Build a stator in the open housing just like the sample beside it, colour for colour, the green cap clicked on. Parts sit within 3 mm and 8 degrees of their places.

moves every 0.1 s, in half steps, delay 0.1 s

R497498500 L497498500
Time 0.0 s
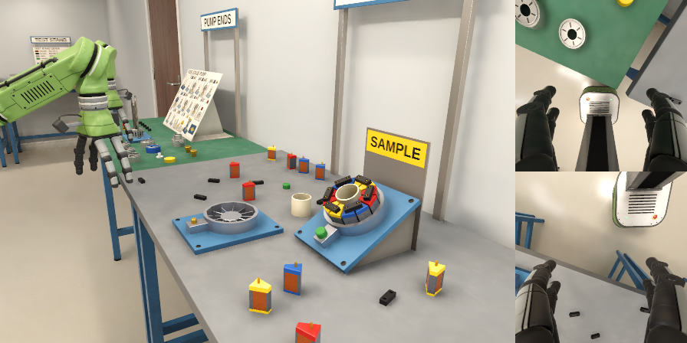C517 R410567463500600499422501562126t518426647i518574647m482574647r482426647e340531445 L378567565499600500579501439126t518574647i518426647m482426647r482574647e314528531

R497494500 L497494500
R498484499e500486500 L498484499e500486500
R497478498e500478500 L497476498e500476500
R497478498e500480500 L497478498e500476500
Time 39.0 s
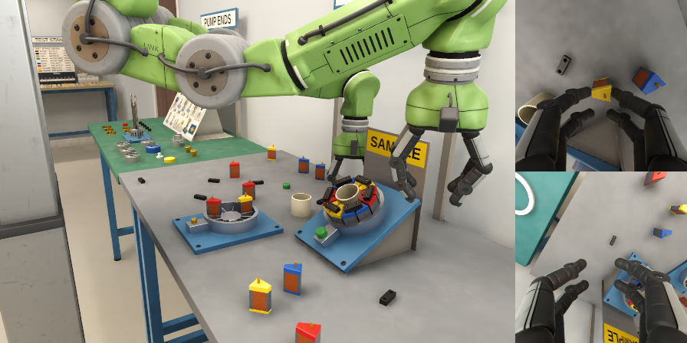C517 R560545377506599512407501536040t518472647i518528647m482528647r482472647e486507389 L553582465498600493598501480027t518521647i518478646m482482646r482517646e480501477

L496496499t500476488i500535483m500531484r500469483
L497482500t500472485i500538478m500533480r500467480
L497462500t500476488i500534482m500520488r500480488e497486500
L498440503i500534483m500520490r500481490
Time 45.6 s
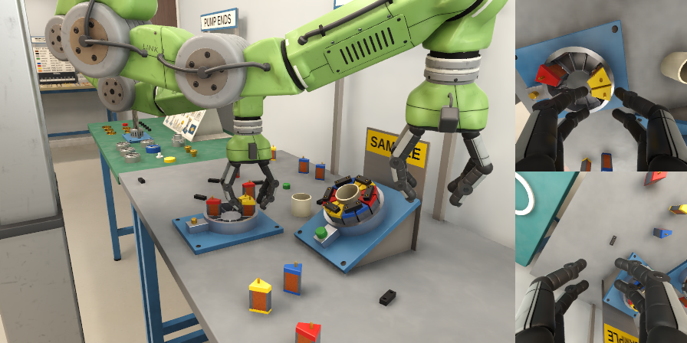C517 R560545376505599512407501536040t518472647i518528647m482528647r482472647e486506389 L494575444501600493597501523037t518527647i518473647m482474646r482526646e423521479

L517438552494474498500
L529452580492460497500r500501500
L539472601491448496500
L542488611487442494500
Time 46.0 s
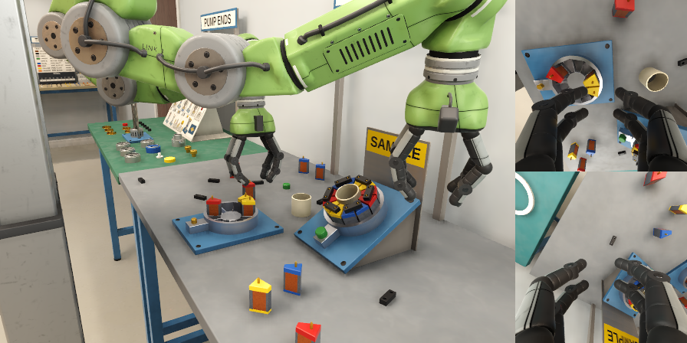C517 R559545376506599512407501536040t518472647i518528647m482528647r482472647e486506389 L499565456505599488590501544039t518528647i518472647m482472646r482527646e423519481

L540496609489438492500
L534500600491436489500
L528500591492436487500
L528498586492436487500
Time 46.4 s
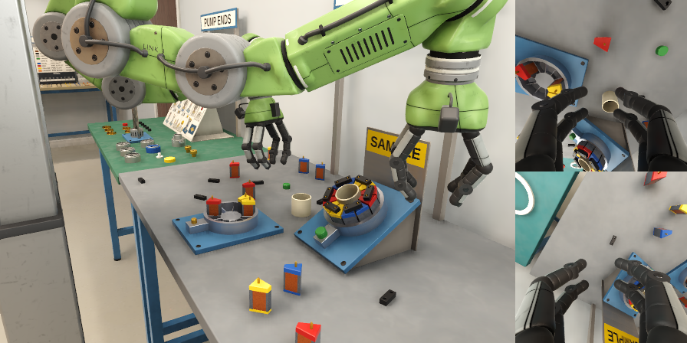C517 R560545377505599512407501536040t518472647i518528647m482528647r482472647e486506389 L509564477518597485562501579039t518528647i518472647m482472646r482528646e422523484

L530498582495436487500
L531500581498436486500e498506506
Re500496500 L533502582499436484500e501508506
L534502583500434483500
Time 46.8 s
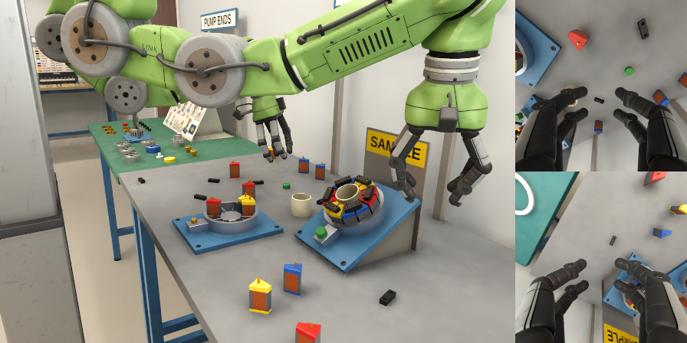C517 R560544376506599512407501536040t518472647i518528647m482528647r482472647e486506389 L516563495532594492520501598039t518528647i518472647m482472646r482528646e423525485

L534502580500434483500
L535500581503436482500
L533500585506436485500
L535498589508436486500
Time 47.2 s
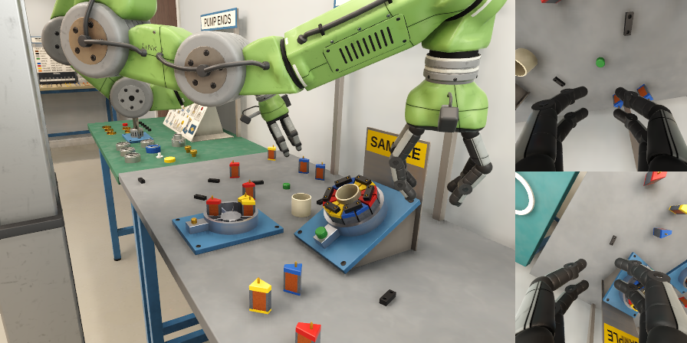C517 R560545377506599512407501536040t518472647i518528647m482528647r482472647e486506389 L524564513542590510474502597039t518528647i518472647m482472646r482528646e426527487

L538496591508436486500
L543498594509440487500
L543504594511444488500
L538516581509454491500
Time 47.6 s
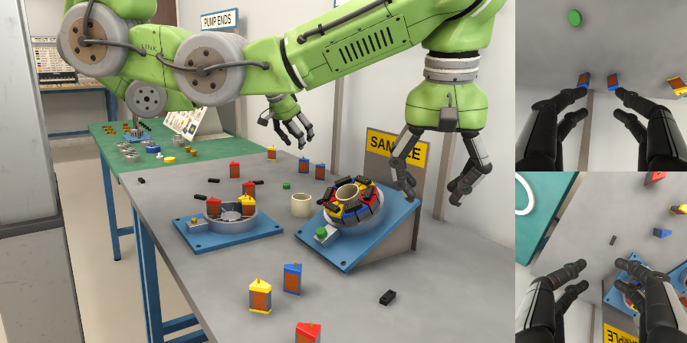C517 R560545377506599512407501536040t518472647i518528647m482528647r482472647e486506389 L533564534541585533435501576039t518528647i518472647m482472646r482528646e436527491

L529528562507466493500
L518534537505480496500
L507532517504490498500
L502520504
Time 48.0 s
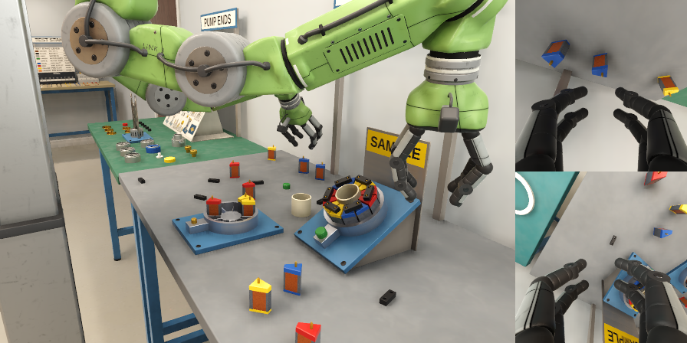C517 R560545377506599512407501536040t518472647i518528647m482528647r482472647e486506389 L538570546535582545420501560039t518528647i518472647m482472646r482528646e443527493

L498508499
hold
hold
L498510496
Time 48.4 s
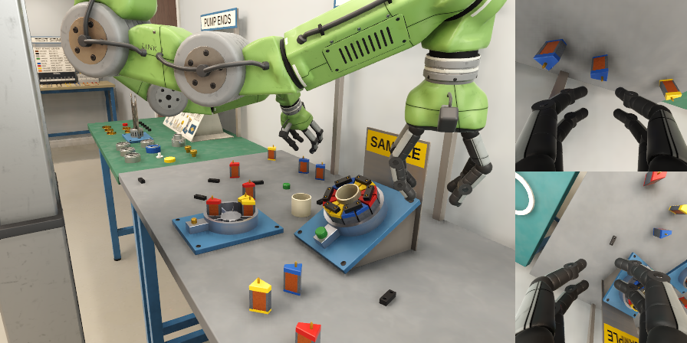C517 R559545376506599512407501536040t518472647i518528647m482528647r482472647e486506389 L538571546535582546420501560039t518528647i518472647m482472646r482528646e443527493

L497522493500502500500
L497530493500504500500
L498532496
L497528498
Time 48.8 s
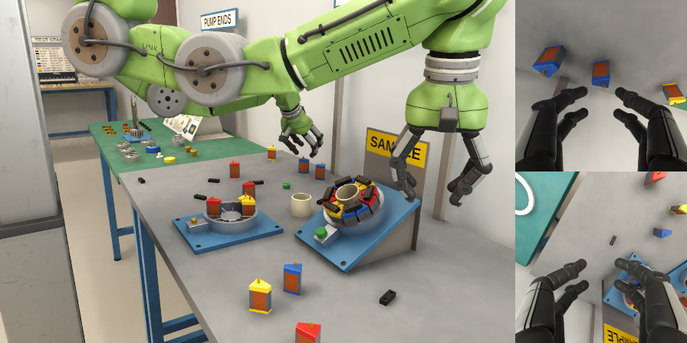C517 R560545377506599512407501536040t518472647i518528647m482528647r482472647e486506389 L539576545535582545421501561039t518528647i518472647m482472646r482528646e442528493

L497520500
L497510500
Lt500496500i500503500m500502500r500498500
L497500500t500491500i500509500m500508500r500492500
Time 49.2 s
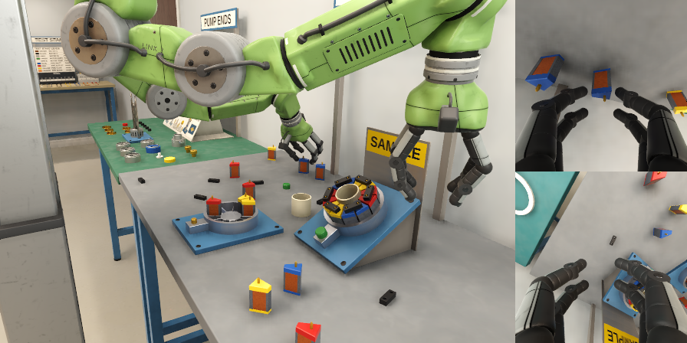C517 R560545377506599512407501536040t518472647i518528647m482528647r482472647e486506389 L539580545536582545421501561039t518528647i518472647m482472646r482528646e442529493

Lt500494500i500506500m500506500r500494500
Lt500491497i500513496m500513497r500487497
Lt500481492i500528488m500528489r500473489
Lt500471485i500541477m500539478r500461478
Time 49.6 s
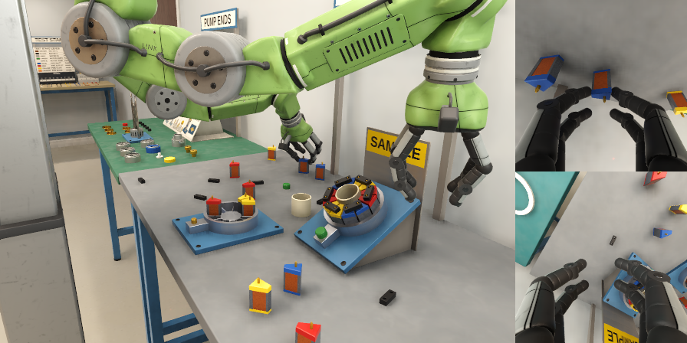C517 R560545377506599512407501536040t518472647i518528647m482528647r482472647e486506389 L539580545536582545421501561024t518520646i518480646m482483645r482517645e442529493

Lt500470484i500542475m500533479r500467479
Lt500469484i500541476m500524485r500475485
L496496499t500471486i500539478m500522487r500478487
L491484491t500473487i500538480m500521488r500479489
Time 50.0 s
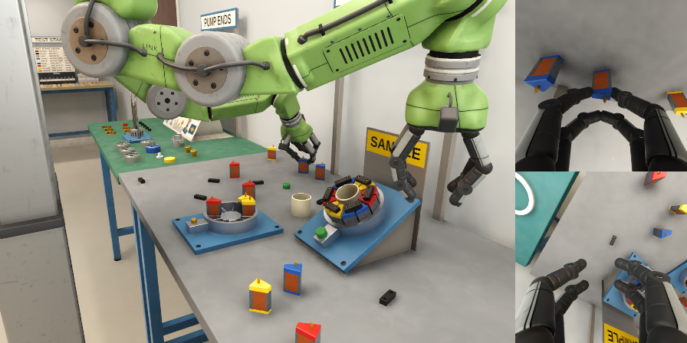C517 R560545377506599512407501536040t518472647i518528647m482528647r482472647e486506389 L539580545536582545421501561021t518518646i518481645m482495640r482505640e442529493

L486474482500502500500t500474488i500536481m500520489r500481489
L473468462500506500500t500475489i500535482m500518490r500482490
L461470441500508500500t500476489i500534483m500517490r500483490
L449468423500514500500t500477489i500533484m500516491r500484491
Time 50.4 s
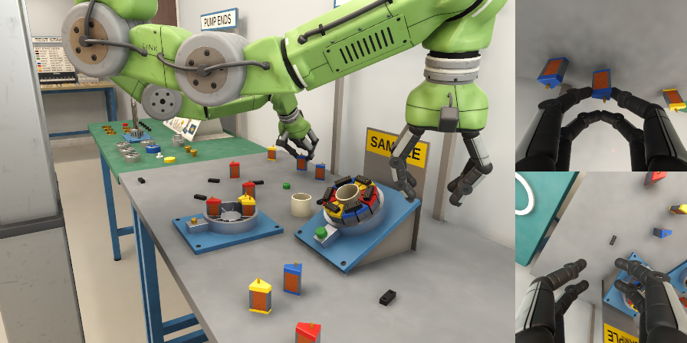C517 R560545377505599512407501536040t518472647i518528647m482528647r482472647e486506389 L536576541537582544422501562021t518518646i518481646m482495641r482505641e438530491

L443466411500518500500t500478490i500532485m500515492r500485492
L436468403500522500500t500478491i500531486m500514493r500486493
L434470399500524500500t500479491i500530486r500487493
L435472398500526500500m500513493e416490487
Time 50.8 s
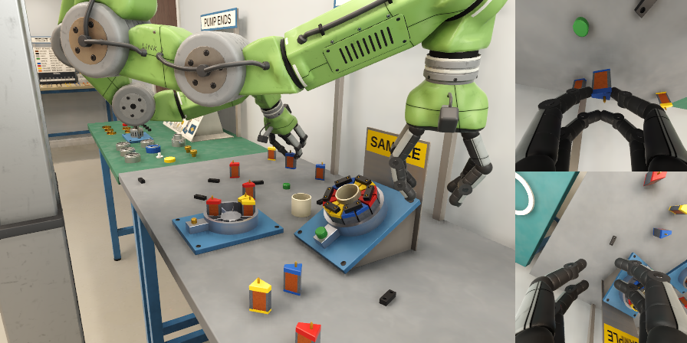C517 R559545376505599512407501536040t518472647i518528647m482528647r482472647e486506389 L523569520543581539432501573022t519518646i518481646m482495641r482505641e418531484

Re502504501 L438474400500528500500t500480492i500529487m500513494r500488494
L437478402499530502500m500512494
L435484402499530502500t500481492i500528488m500511494r500489495
L434486397497530500500i500527488r500490495
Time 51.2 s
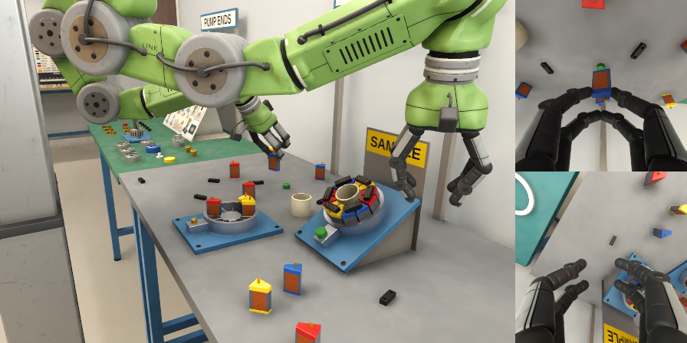C517 R560545376506599512407501536040t518472647i518528647m482528647r482472647e486506389 L513564501549581531445501584022t519518646i518481646m482494642r482505641e406530483

L433490394497528500500t500482492i500526489m500510495r500491495
L433492394500526500500t500483493i500525490m500509496r500491496
L434494397500526500500
L433494401497522500500r500492496
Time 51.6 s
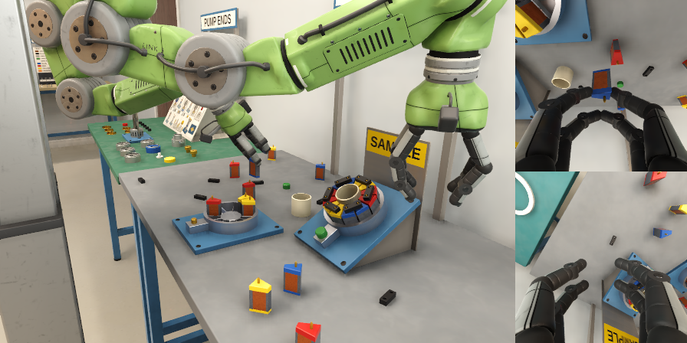C517 R559544377506599512407501536040t518472647i518528647m482528647r482472647e486506389 L498561476555581520465500594022t519518646i518480646m482494642r482506642e392527492

L437498409497520500500i500524490m500508496
L450516428499514502500
L465536449499508502500
L484542471499504502500
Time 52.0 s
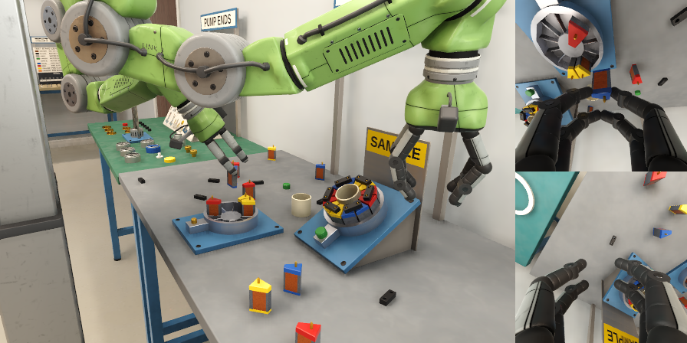C517 R559544377506599512407501536040t518472647i518528647m482528647r482472647e486506389 L487563459556581514476501597022t519518646i518480646m482494642r482506642e393526500

L494534488
L498516496
L496506499t500484494i500523491r500493497
hold
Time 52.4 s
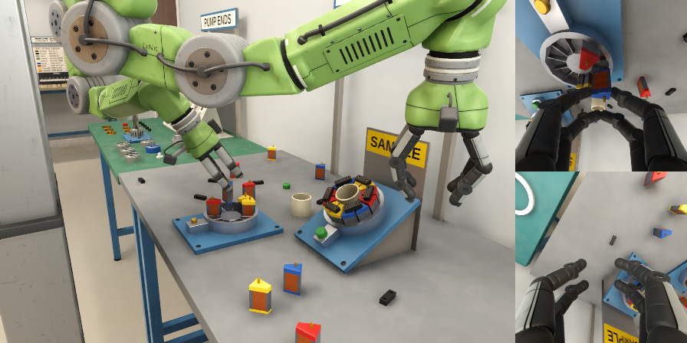C517 R560545377506599512407501536040t518472647i518528647m482528647r482472647e486506389 L486569456556582513477501597022t519518646i518480646m482494642r482506642e394527500

hold
L497498498500500497500
L495500497m500507497
L494504498t500485494i500522491m500506497r500494497
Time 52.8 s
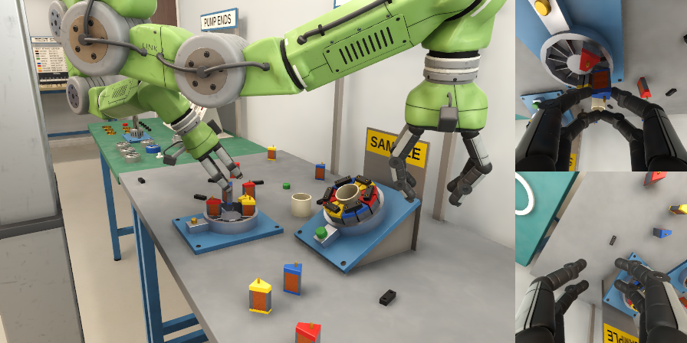C517 R559545377506599512407501536040t518472647i518528647m482528647r482472647e486506389 L486569456557581512477501597022t519519646i518480646m482494642r482506642e394527501

L496508502
L498510503
L498510503
L498510503
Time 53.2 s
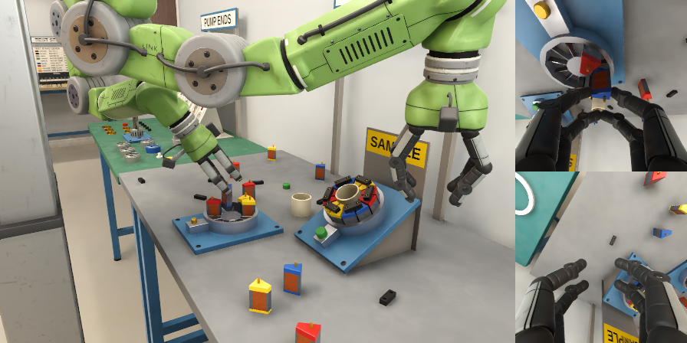C517 R560545377506599512407501536040t518472647i518528647m482528647r482472647e486506389 L485571456557581512477501597022t519519646i518480646m482494642r482506642e393528501

L499510502
L497512500
L497514500501500498500
L498512499
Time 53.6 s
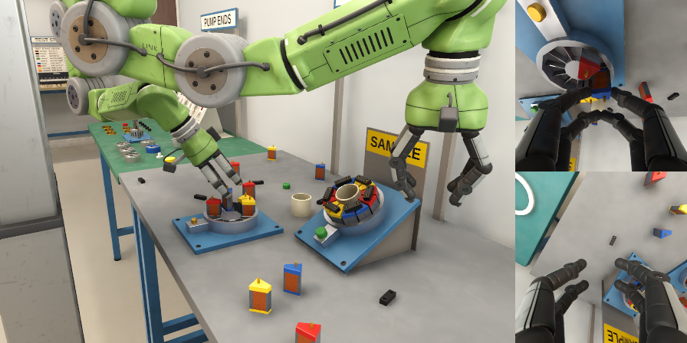C517 R560545376506599512407501536040t518472647i518528647m482528647r482472647e486506389 L485573456557581512477501597022t519519646i518480646m482494642r482506642e393528501

L500510500
hold
hold
hold
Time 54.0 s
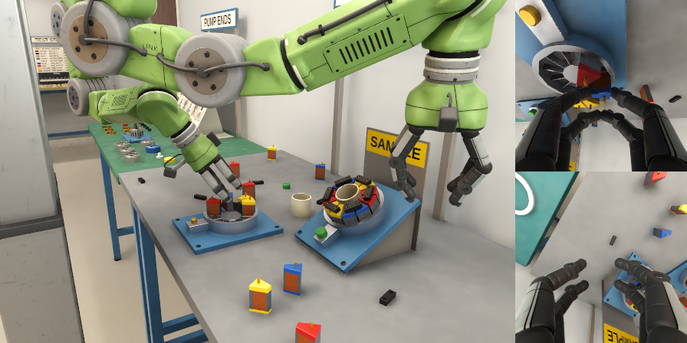C517 R560545377506599512407501536040t518472647i518528647m482528647r482472647e486506389 L486576456558581513477501597022t519519646i518480646m482494642r482506642e393529501

Lt500492498i501511497m500503499r500497499
Lt500499500i500501500m500501500r500499500
Lt500501500i500499500m500499500r500501500
Lt500501500i500499500m500498500r500502500
Lt500502500i500499500m500498500r500502500
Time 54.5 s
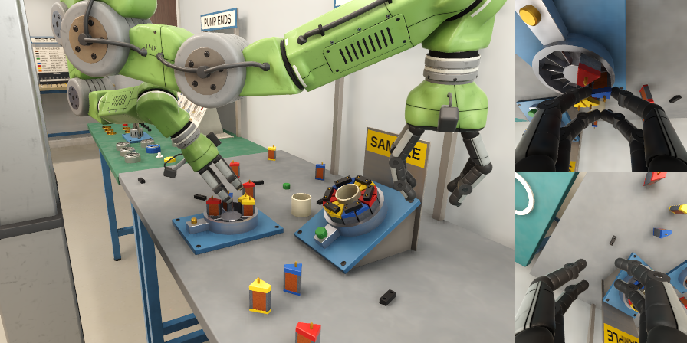C517 R560545377506599512407501536040t518472647i518528647m482528647r482472647e486506389 L486575456558581513477501597026t519520647i518478647m482493642r482507642e393529501

Lt500503500i500498500m500497500r500503500
Lt500506499i500493499m500488502r500512502
Lt500504499m500486503r500514503
Li500497500m500487503r500513503
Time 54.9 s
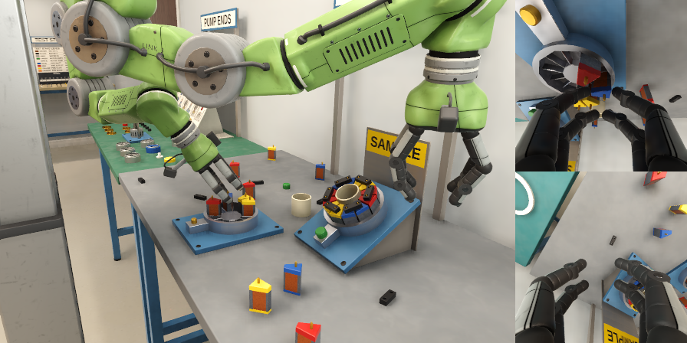C517 R559545377506599512407501536040t518472647i518528647m482528647r482472647e486506389 L486575456558581513477501597034t519525647i518475646m482486643r482514643e393529501

Lm500491502r500509502
L498488503
L497466505i500501500m500497501r500503501
L499450522499496502500t500502501i500499500m500497501r500503501e490482497
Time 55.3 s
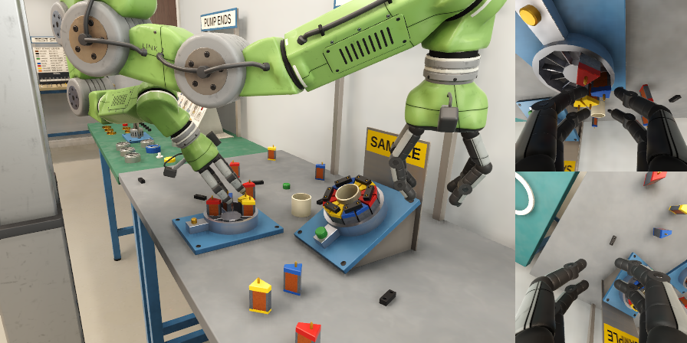C517 R560545377506599512407501536040t518472647i518528647m482528647r482472647e486506389 L486574456558581513477501597037t519526646i518473647m482475646r482525646e393528501

L507446549499490504500i500499500
L515456579498484506500t500502500r500502500
L522468601497478508500
L525480613497474510500
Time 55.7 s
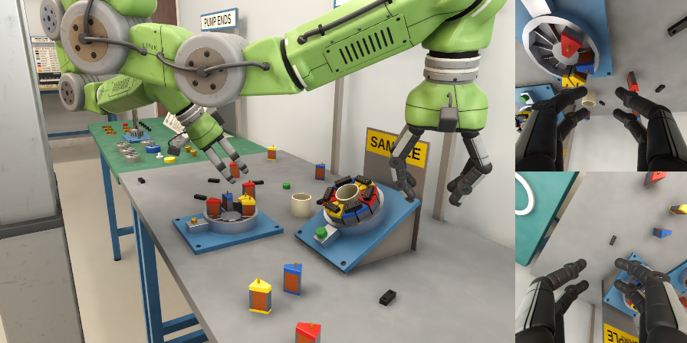C517 R559545377506599512407501536040t518472647i518528647m482528647r482472647e486506389 L488564468554583516469502595040t519528647i518472647m482473647r482527647e388525496

L528488616496470512500
L530494617495466514500
L530498620495464514500
L528500623492462514500
